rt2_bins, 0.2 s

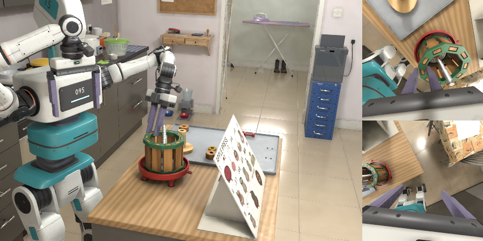R 360 -231 1260, 0 0 -100, -34 -94 0, 128. L 391 150 1055, -5 -34 -94, 99 -17 1, 30. Base. Camera 1248 -1099 1679, -47 81 -35, 86 51 2

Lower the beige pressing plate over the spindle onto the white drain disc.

0 128 128 128 128 128 128 0 128 129 131 128 128 128 180 128 128 128
